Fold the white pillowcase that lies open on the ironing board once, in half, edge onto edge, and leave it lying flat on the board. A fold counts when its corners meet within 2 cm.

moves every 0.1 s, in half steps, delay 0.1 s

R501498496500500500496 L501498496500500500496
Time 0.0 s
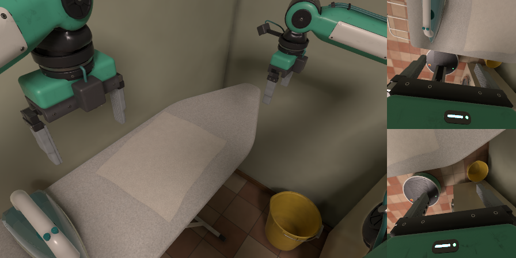C543 R565598398500600500563500577110e648560357 L462574324500600500562500578110e432532235

R488502499500508500500e487492508 L515508503500508500500
R471510504500522500490e476468510 L537522513500522500494
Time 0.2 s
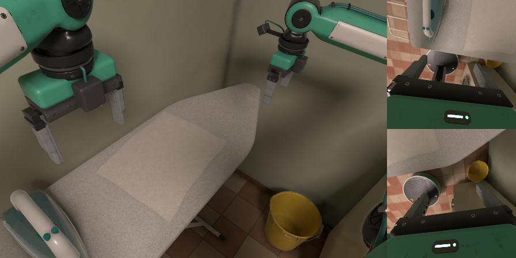C543 R564599398500600500565500576106e647559358 L463575324500600500564500577106e433533236

R456520509500536500500e462448513 L554538520500536500500
R447526510502542501493e454444515 L562550522502542501493
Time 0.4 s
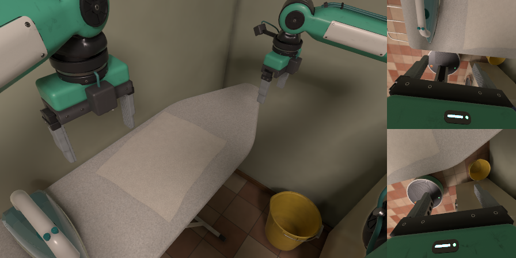C543 R559601399500600500574500567100e643553359 L469579326500600500573500568100e434535240

R440534510501548503500e444446518 L565566522502548501500
R438542509501552503493 L563578521499552502493
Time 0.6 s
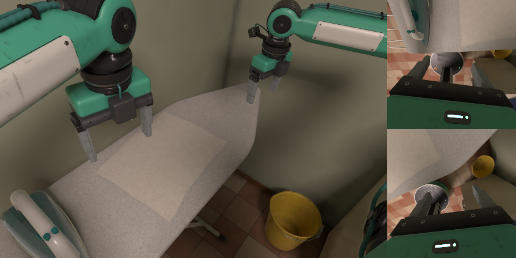C543 R553605401500600500584500554093e638547361 L476586329499600500584500554093e436538244

R440554510501554503500 L557590519499554502500
R446562512501556503493 L549598516500556500493e510556543
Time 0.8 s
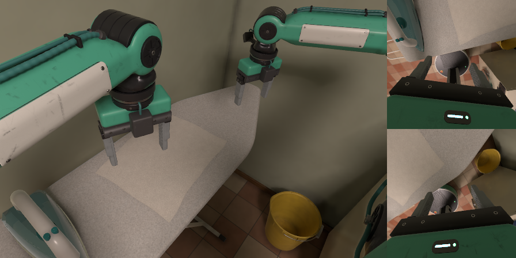C543 R546611402500600500593500536086e631543363 L483596332498600500593502536086e437544250

R454568508501558503500 L542606513500556500500e507558536
R461574505501560503493 L535612509502558501493e505564535
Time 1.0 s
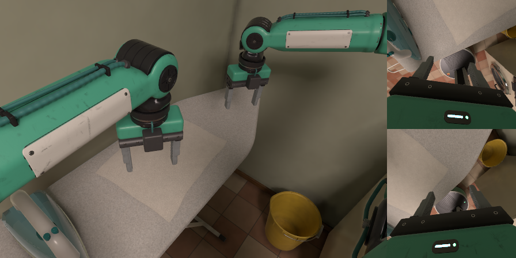C543 R541619403499600500599501515079e624540366 L487607334498600500599502515079e438550254

R471576504502558504500 L526610508502556501500e503568528
R478576504502556504494 L519608503500554500494e504568527
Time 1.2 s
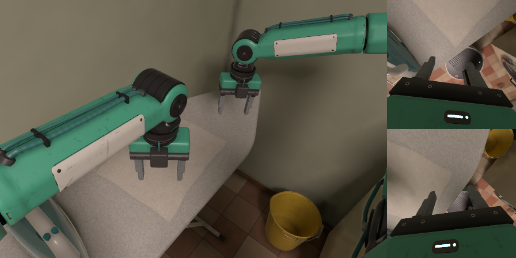C543 R537627404499600500600501493072e618540368 L490620335498600501600502493072e439557257

R484574502501552503500 L513602502500550500500e504564522
R490570501502548501496 L509596501502548501496e503560517
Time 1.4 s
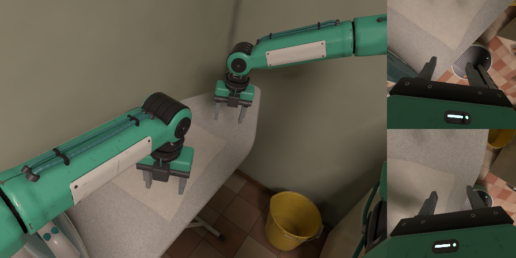C543 R535636405498600501597502474066e614540370 L492631335498600500597502474066e439563259

R496562499502544501500 L506588499502544501500e504556515
R498552499501538503500 L502574497500538500500e502546508
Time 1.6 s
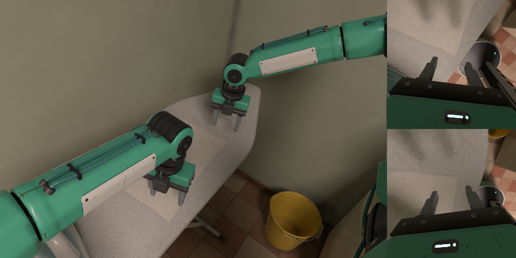C543 R535643405498600501591502458062e610541371 L492641336498600501591503458062e439569260

R499534497501524503500 L502548497500524500500
R501514496500510500500 L501520498500510500500
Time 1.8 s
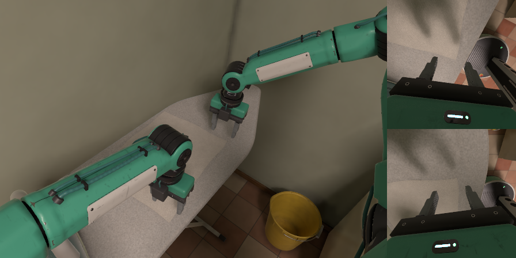C543 R534648405498600501586503449062e608542372 L492648336498600501586502449062e439573261

hold
hold
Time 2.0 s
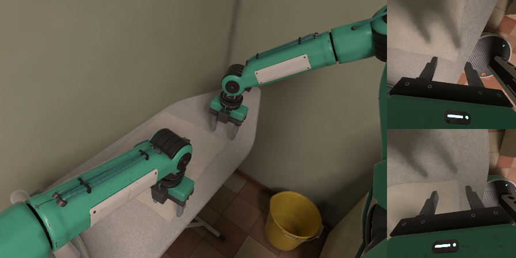C543 R534648405498600501586502448062e607542372 L492648336498600501585502448062e439573261

hold
R501498498
hold
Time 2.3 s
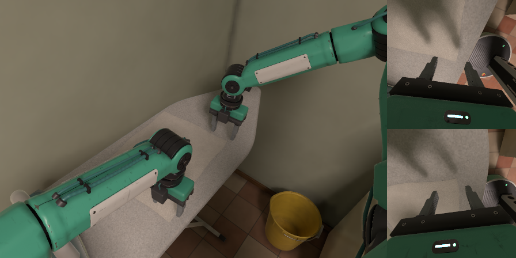C543 R534648405498600501586502448062e608542372 L492648336498600501585502448062e439573261

R502496497 L499496494
hold
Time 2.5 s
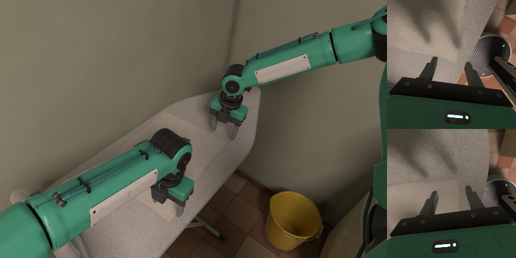C543 R535648405498600501586502448062e608542372 L492648336498600501586502448062e439573261

L501496496
hold
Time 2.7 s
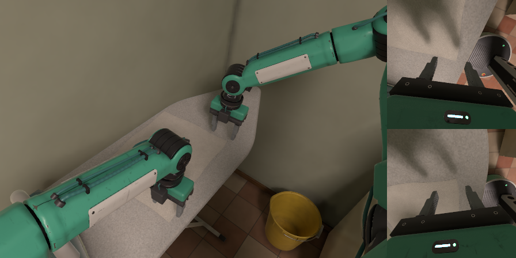C543 R535648405498600501586503448062e608542372 L492647335498600501586502448062e439573261

hold
R497518498 L497520501
R493540496 L493542503
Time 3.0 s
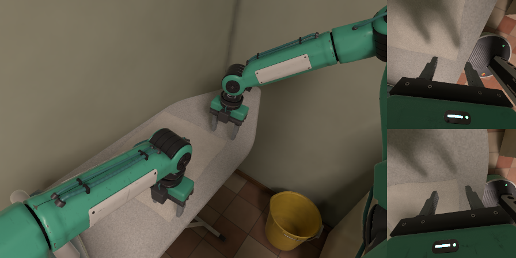C543 R535648405498600501586503448062e607542373 L492648336498600501586503448062e439574261

R495548497 L493548503
R497540498 L497542501
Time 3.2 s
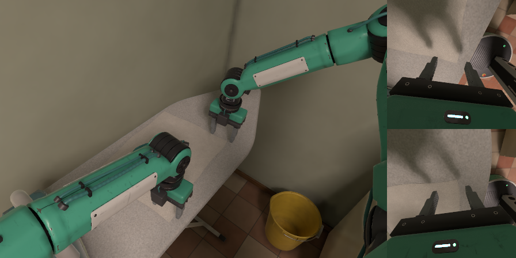C543 R534654405498600501586502448062e604544374 L491653336498600501586502448062e439578262

R499528497 L501532498
R501520496 L502522497
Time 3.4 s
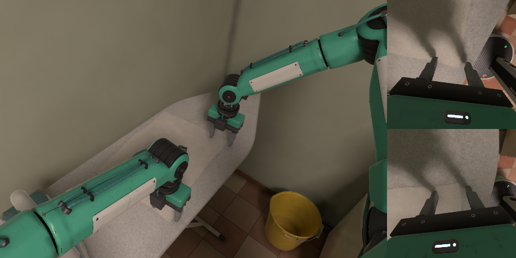C543 R533658405498600501586502448062e603545375 L491658337498600501586502448062e440580262

R502516497 L499510497
hold
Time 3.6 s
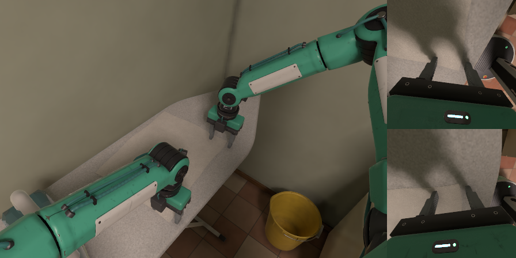C543 R533658405498600502586503449062e602545375 L491659336498600502586503448062e440580262

hold
R498510499500502500492 L497508501500500500491
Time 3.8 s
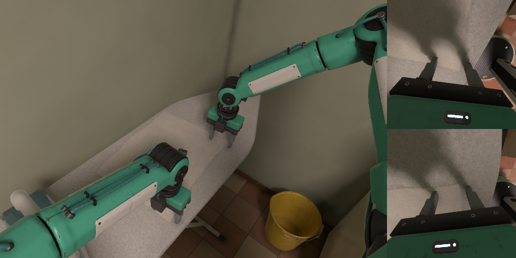C543 R533658405498600502586502448062e602546375 L491659336498600501586503448062e440581262

R494506501500502500482 L493506503500500500481
R491504503 L488504504e500500500
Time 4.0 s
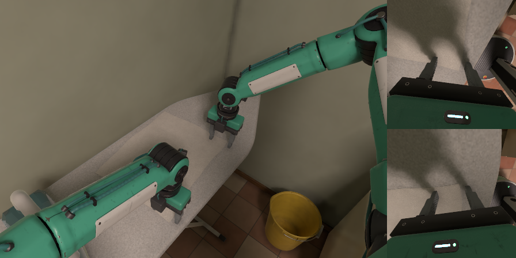C543 R533658405498600502585503448045e601545375 L491659337498600502586503448050e439581262

R493504503500500500490 L491504503500500500490e502496501
R489504505500498500490 L487506506500500500490
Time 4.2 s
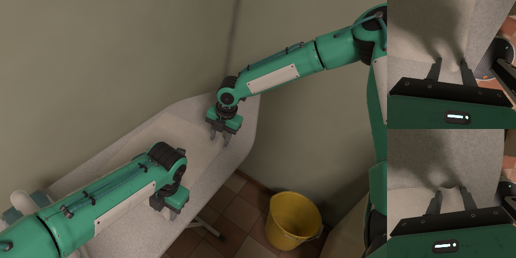C543 R532658406498600502585503448034e600545376 L490659337497600502586503448034e439580262

R491504503498500499490 L488506504498500499490
R486504507498500499490 L484506506498500499490
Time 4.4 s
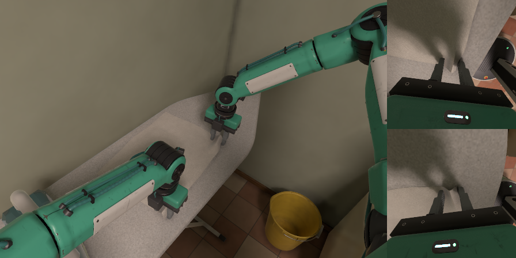C543 R531658406498600502586503448033e599546376 L489659338497600502586503448023e440580262

R484504509500500500490 L484506506498500499490
R486506507500500500490 L480506508500500500490
